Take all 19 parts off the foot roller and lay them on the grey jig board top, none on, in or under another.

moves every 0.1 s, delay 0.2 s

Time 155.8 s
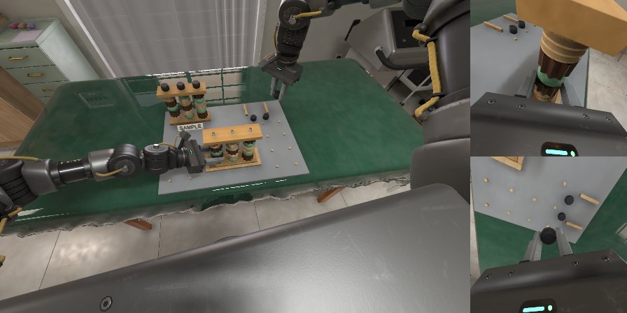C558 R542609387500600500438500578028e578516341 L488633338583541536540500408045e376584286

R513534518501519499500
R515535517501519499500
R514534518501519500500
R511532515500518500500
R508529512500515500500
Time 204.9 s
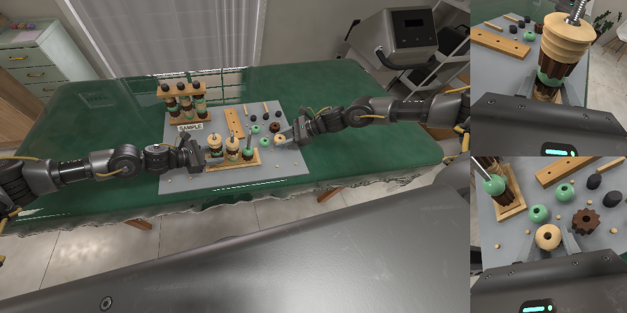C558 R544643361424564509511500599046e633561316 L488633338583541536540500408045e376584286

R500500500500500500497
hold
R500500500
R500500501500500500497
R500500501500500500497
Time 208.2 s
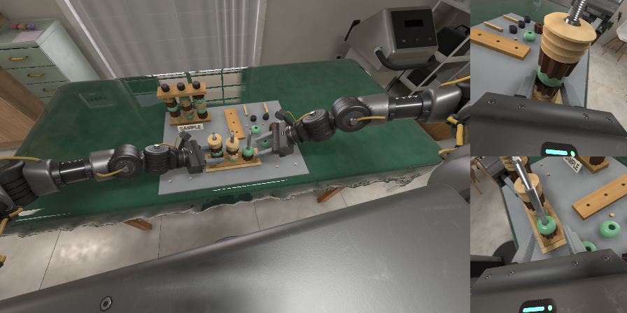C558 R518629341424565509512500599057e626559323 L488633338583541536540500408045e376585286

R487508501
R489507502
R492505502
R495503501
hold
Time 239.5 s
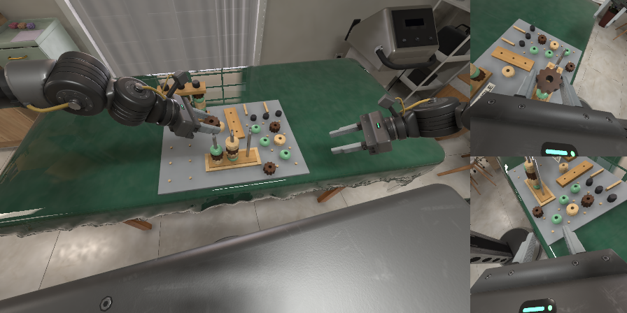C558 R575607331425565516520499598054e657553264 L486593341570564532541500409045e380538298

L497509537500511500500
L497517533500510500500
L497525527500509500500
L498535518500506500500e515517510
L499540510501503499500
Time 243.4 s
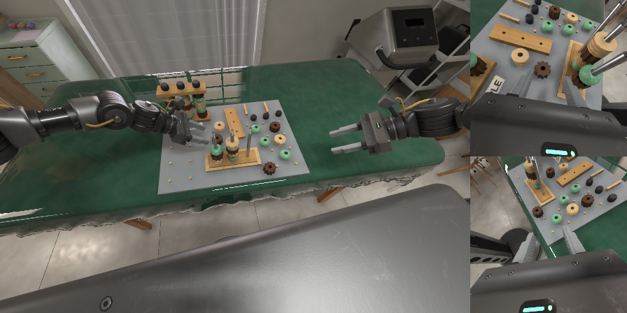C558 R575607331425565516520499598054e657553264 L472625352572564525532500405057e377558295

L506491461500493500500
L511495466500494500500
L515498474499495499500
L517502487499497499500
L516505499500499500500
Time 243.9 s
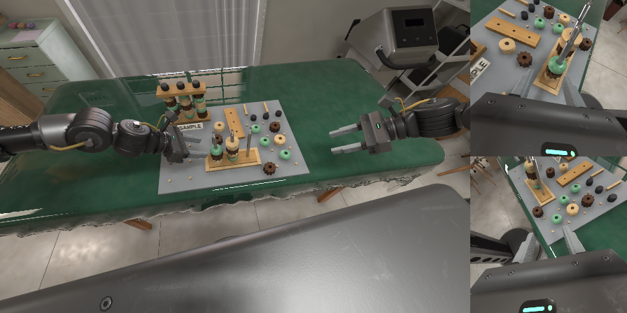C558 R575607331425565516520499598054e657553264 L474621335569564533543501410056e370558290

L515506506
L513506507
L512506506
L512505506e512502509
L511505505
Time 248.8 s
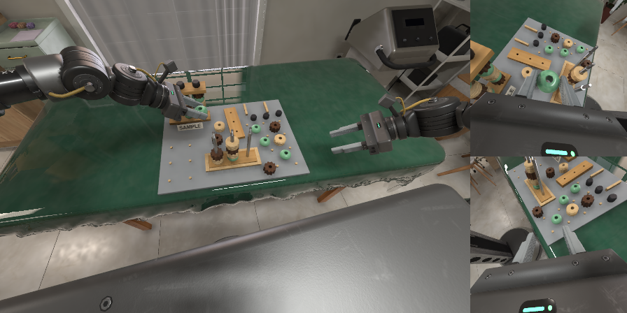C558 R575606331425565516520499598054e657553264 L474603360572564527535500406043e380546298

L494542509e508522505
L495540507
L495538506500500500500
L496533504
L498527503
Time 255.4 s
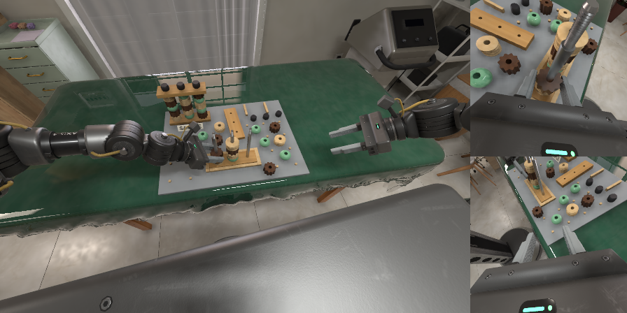C558 R575607331425565516520499598054e657553264 L486631337568564534545500411045e381567297

L500478500500500500497
L499478500500500500497
L500477500500500500497
L500477500500500500497
L501477500500500500497
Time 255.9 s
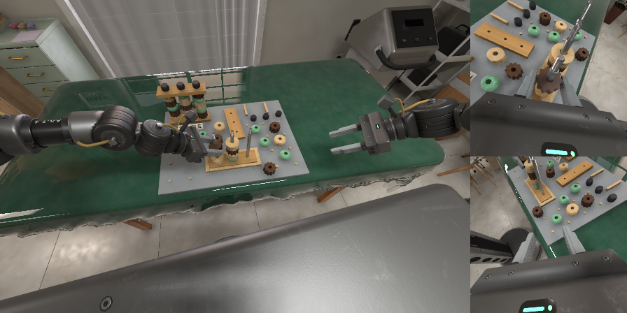C558 R575607331425565516520499598054e657553264 L486619338568564534545500411045e380558298

L500478500500500500497
L500478500500500500497
L500478500e500479501
L500478500
L500478500
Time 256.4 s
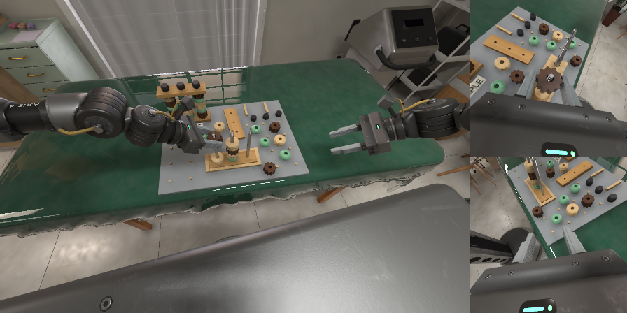C558 R575607331425565516520499598054e657553264 L487608338568564535545500411045e380549298

L500478499
L499477500
L497477502
L490481509500497500500
L478493519500492500500
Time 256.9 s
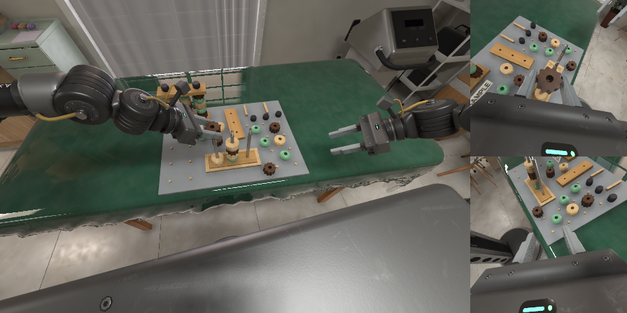C558 R575608331425565516520499598054e657553264 L486596338568564535545500411045e379540297

L468501526500489500500
L464506529500488500500
L463508530500487500500e487504489
L465511530500487500497
L467516528500487500497
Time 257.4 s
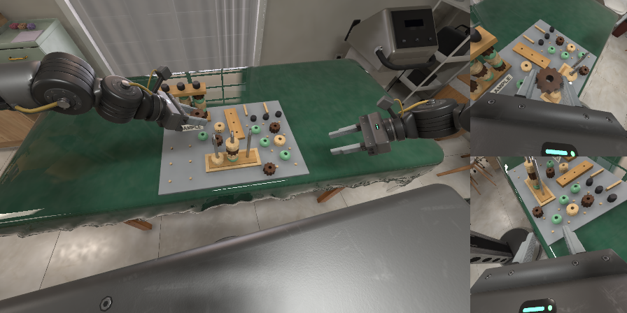C558 R575608331425565516520499598054e657553264 L473596349562564545558500419045e374540293

L470523524500489500497
L474530519501491500497
L479536515501494500497
L484540512500496500497
L487542511500496500500e501525500
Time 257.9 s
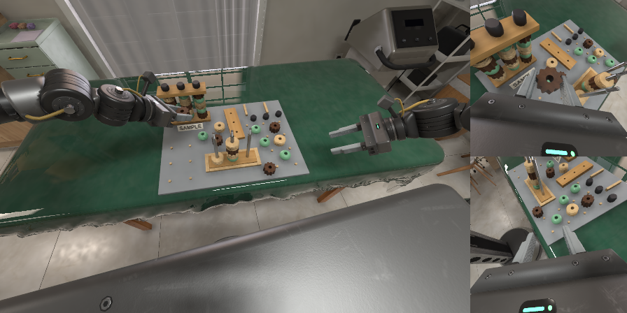C558 R575607331425565516520499598054e657553264 L457609362552564556573500432045e370549289

L490541509500496500500
L492538507500497500500
L495533504500498500500
L497528502
L499523501
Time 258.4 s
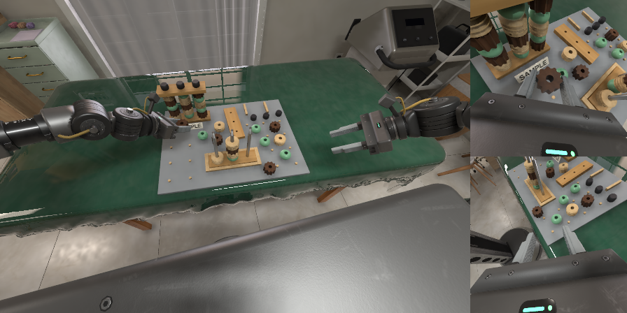C558 R575606331425565516520499598054e657553264 L452626366549565558577500436045e370559289

L500518500
L500516500
L500515499
L500513499
L500512499
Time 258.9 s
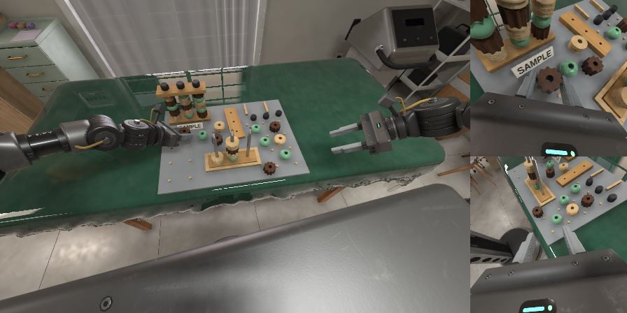C558 R575606331425565516520499598054e657553264 L452637367549564559577500436045e372567289

L500508499
L500504500
hold
hold
hold
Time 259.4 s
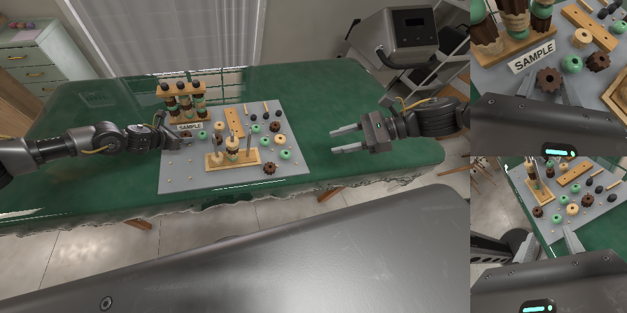C558 R575606331425565516520499598054e657553264 L452642367549564559577500436045e373571289

L500500499500500500514
L500500499500500500509
L499500500
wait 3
L499495499
L498489498
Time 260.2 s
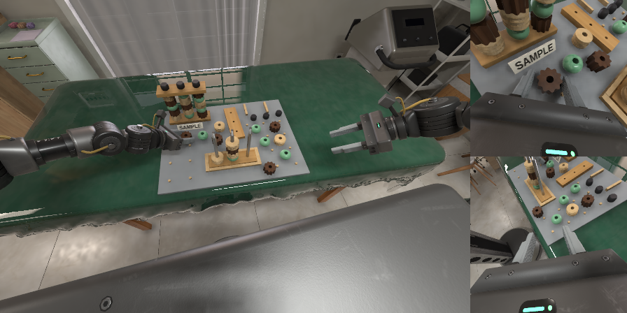C558 R575606331425565516520499598054e657553264 L452642367549564559577500436054e373571289

L497480496
L498475494500500500505
L505474488500504500500e493480498
L513477482500509500500
L522485475500513500497
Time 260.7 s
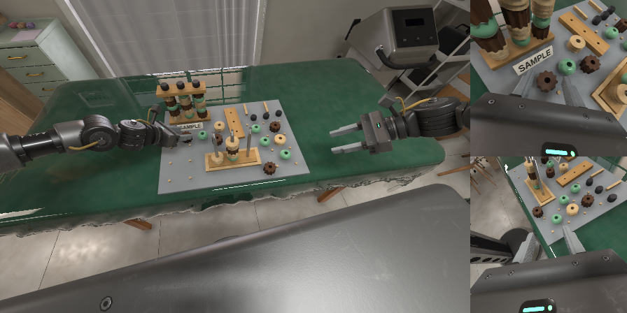C558 R575606331425565516520499598054e657553264 L451632364550564558576500435059e370564288

L529492470500516500500
L531496468500517500500
L530499468500515500500
L528503465500512500500
L527507464500509500500e504505503
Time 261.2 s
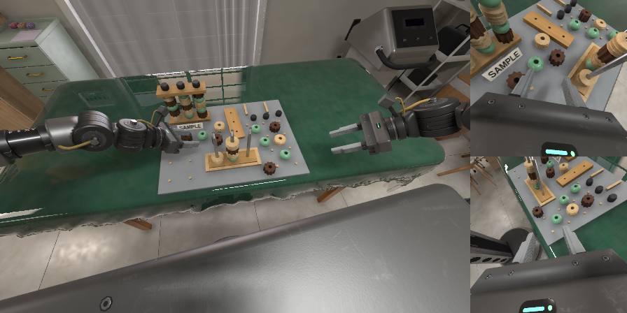C558 R575607331425565516520499598054e657553264 L465628349563564544557500418056e370561289

L526508467500508500500
L525508473500508500500
L523510484
L519511496
L516511503
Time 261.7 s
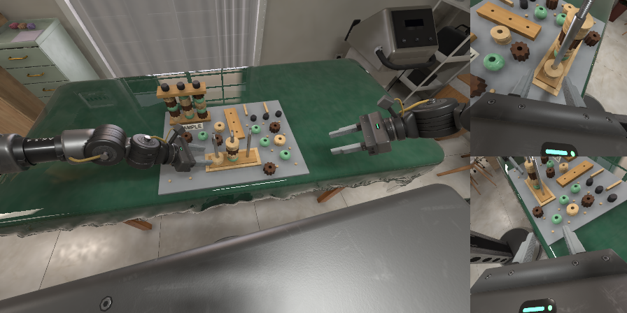C558 R575607331425565516520499598054e657553264 L478632334568564535545501411056e374566292

L513510506
L511509507
L510509505
L508509505
L506507503
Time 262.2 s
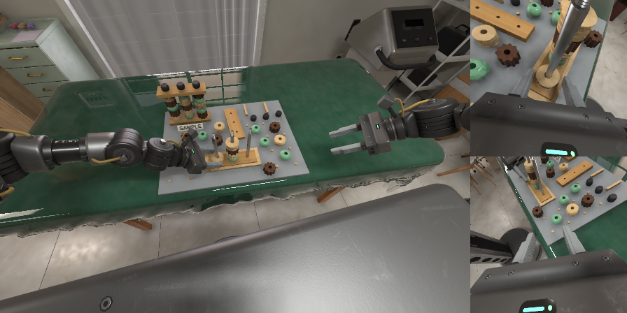C558 R575607331425565516520499598054e657553264 L485637336568564535545500411056e380570295

L503504502
hold
L500500500
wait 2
L500500500500500500497
L500500500500500500497
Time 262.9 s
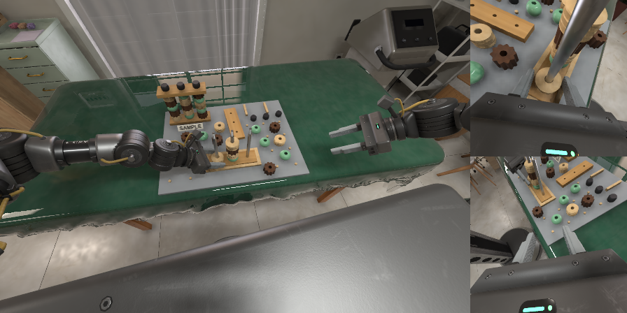C558 R575607331425565516520499598054e657553264 L487640337568564535545501411056e382573296

hold
L500500500500500500497
hold
L500500500500500500497
hold
L500500500500500500497
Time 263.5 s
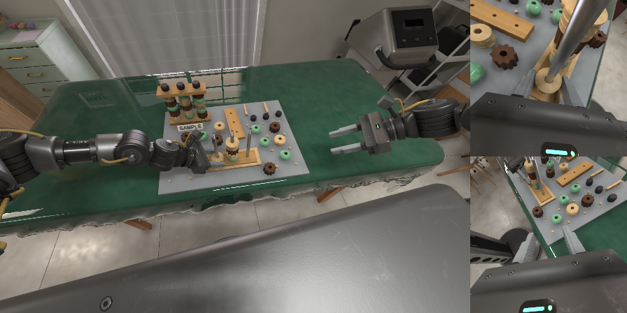C558 R575607331425565516520499598054e657553264 L487640338568564535545501411047e383573296

hold
L500500499500500500497
hold
L500500499500500500497
L500498499500500500497
L499494499500500500497
L500487499500501499497
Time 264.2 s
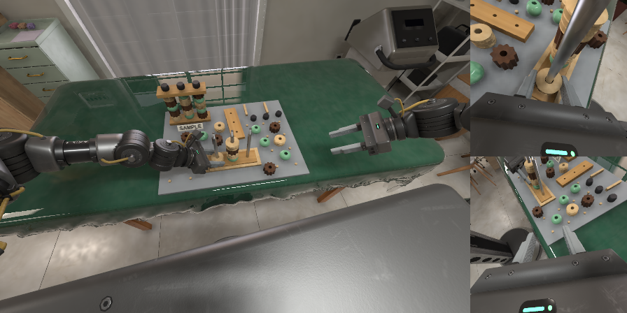C558 R575607331425565516520499598054e657553264 L487640337568564535545501411045e382573296

L500482499500501500497
L500480499500500500497e499482504
L500478500500500500497
L500477500500500500497
L500477500500500500497
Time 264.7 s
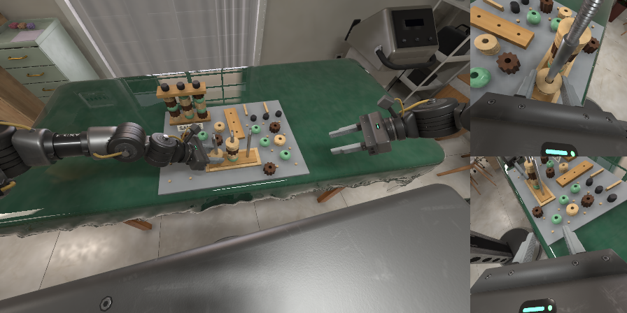C558 R575607331425565516520499598054e657553264 L487632337568564535545500411045e382568297

L500477500500500500497
L499478500500500500497
L500478500500500500497
L500477500500500500497
L500477500500500500497
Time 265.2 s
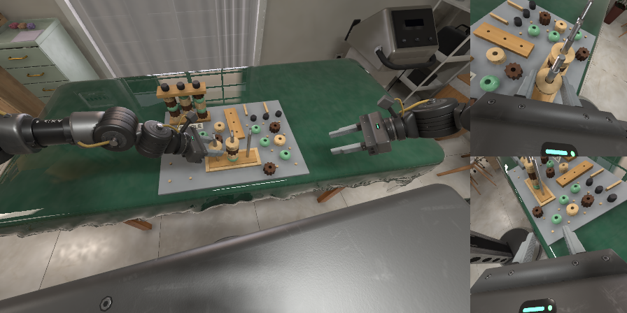C558 R575607331425565516520499598054e657553264 L487620338568564534545500411045e380557298

L500478500500500500497
L501479500500500500497
L500478500
L500478499500500500497
L500478499500500500497e500478499
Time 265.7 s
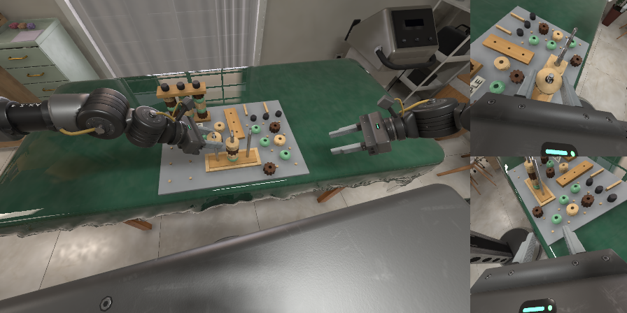C558 R575607331425565516520499598054e657553264 L487609338568564535545500411045e380550298

Re501499501 L500477500
L500477500
L496479502
L489482505499499500500
L479487512500498500500
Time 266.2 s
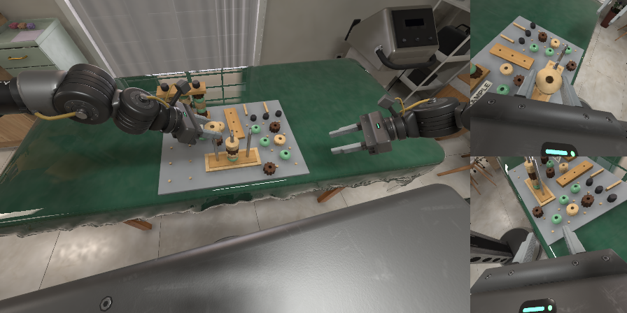C558 R575607331425565516520499598054e657553264 L486597338568564535545501411045e380538298

L469496517500496500500
L463502520500496499500
L461504521500495500497
L460505521500495500497
L461507520500495500497
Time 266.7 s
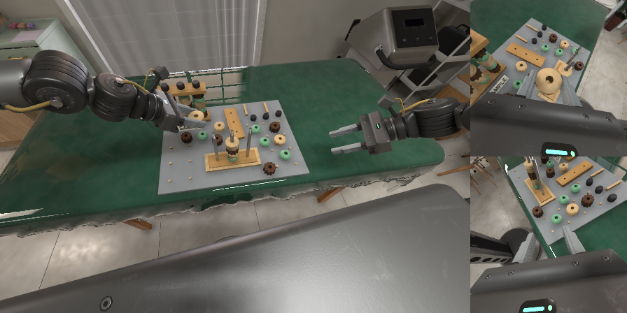C558 R575607331425565516520499598054e657553264 L471594346566564539550500414045e371538290

L462509520500495500497
L462512520500495500497
L463516520500495500497e491508490
L467522518500496500500
L473529515501497500500
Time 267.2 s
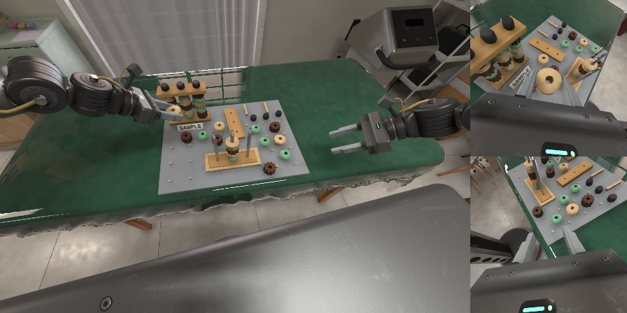C558 R575607331425565516520499598054e657553264 L453599356563564543557500418045e365541284

L477535512500497500497
L481539509500498500497
L484541508500498500500
L487540507501498501497
L490537506501498501497
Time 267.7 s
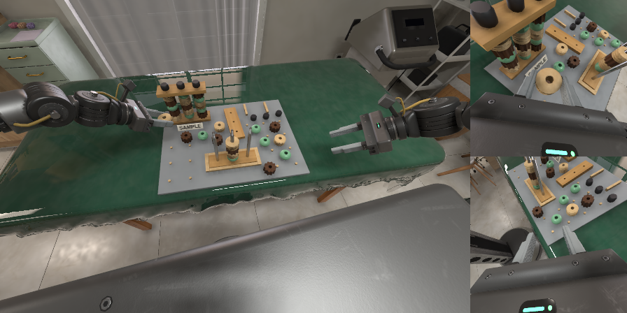C558 R575607331425565516520499598054e657553264 L440615362561564546561500420045e362550282

L493532504500499500497e504516502
L495526502
L498521501
L500518500
L501516500
